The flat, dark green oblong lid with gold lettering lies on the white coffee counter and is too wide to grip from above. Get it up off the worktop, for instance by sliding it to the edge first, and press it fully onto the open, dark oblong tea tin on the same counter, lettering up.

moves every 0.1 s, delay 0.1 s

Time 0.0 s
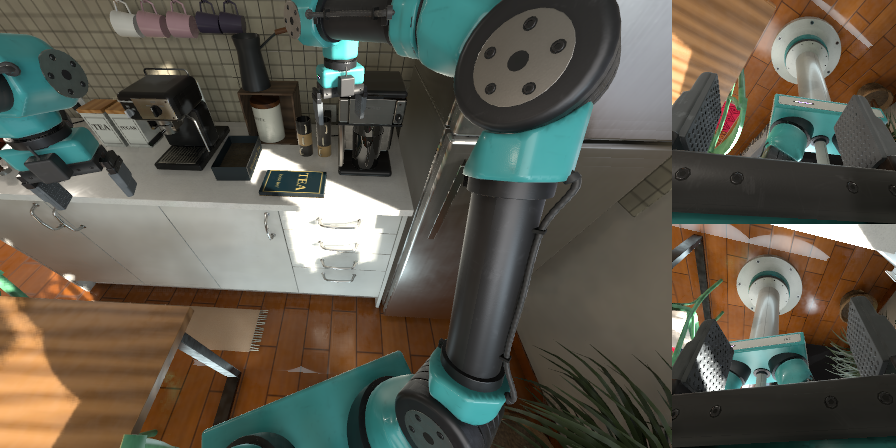C548 R503570402500600500595500531094 L393575336500600499595500531094

hold
L501501501500500501500
L502501503501499502500
L504503508503498505500
L506505512505496508500
L509507516506495511500
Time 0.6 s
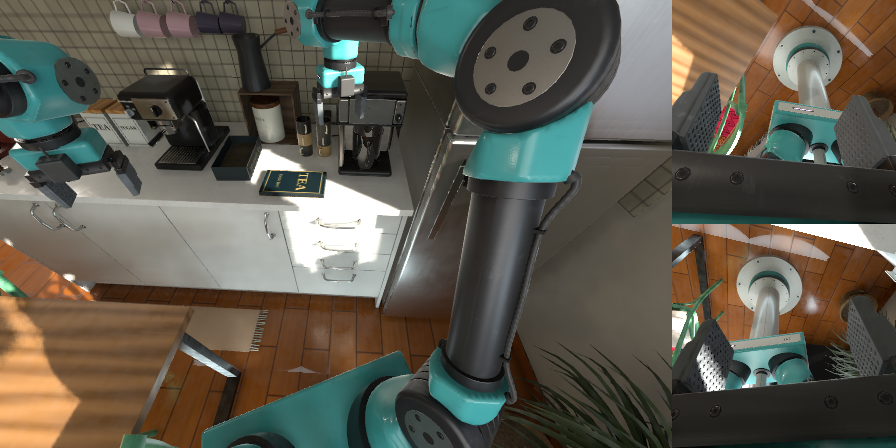C548 R503570402500600500595500531094 L394576339495600502594504534094

L511507520508495512500
L514508523511495512500
L514509524513495511500
L515510525514495510500
L516510526515496508500
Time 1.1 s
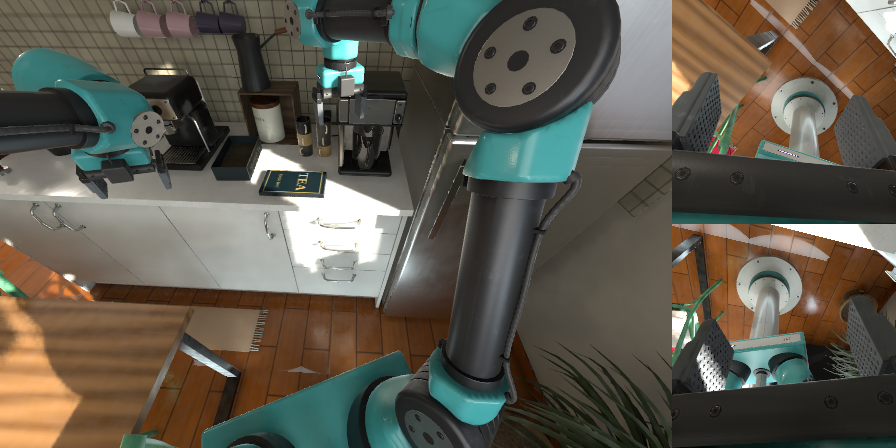C548 R503570402500600500595500531094 L401580350473594519588516545094

L517510528516497506500
L518510529517498504500
L520511529517498501500
L521511530518499498500
L521512531517500495500
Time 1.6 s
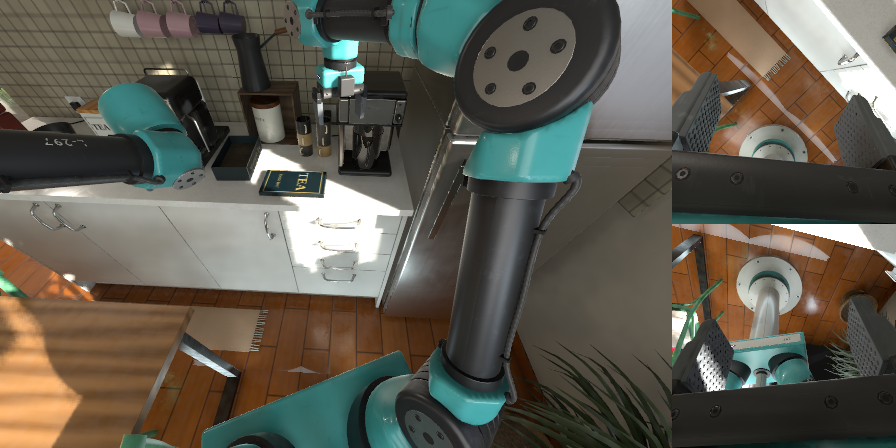C548 R503570402500600500595500531094 L412586365464582544584507554094

L521512530516501492500
L522512530515501490500
L522511529513502488500
L522512529511503486500
L522512529509503485500
